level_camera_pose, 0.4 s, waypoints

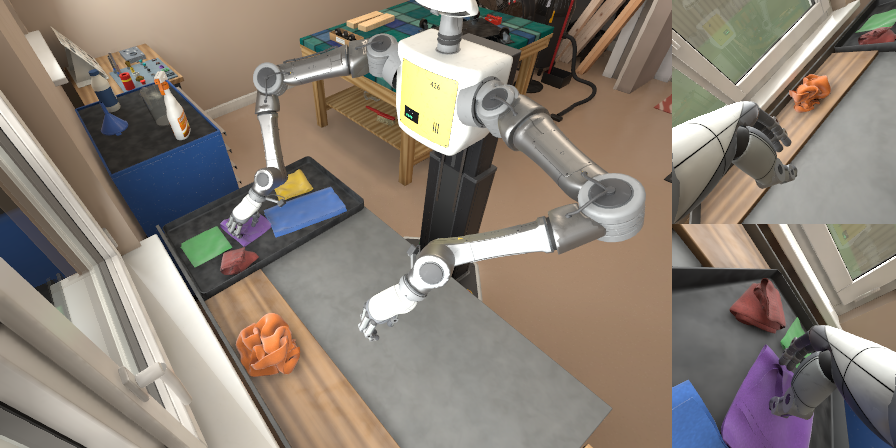R -408 1031 998, -23 96 19, -72 -4 -69, 52, tips 13 17 134, 25 85 135, 6 85 135, -11 85 131. L 50 859 487, 0 100 0, 96 0 29, 30, tips 15 -28 135, 24 -74 136, 6 -74 135, -11 -74 132. Base. Camera 1061, -5 72 70, 100 7 0
R398758500477596519428496431052t500500500i500500500m500500500r500500500 L513715372500600500596500529030t500500500i500500500m500500500r500500500 B500500500

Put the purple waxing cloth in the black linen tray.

R398759500476595520429496430052 Lr500501500
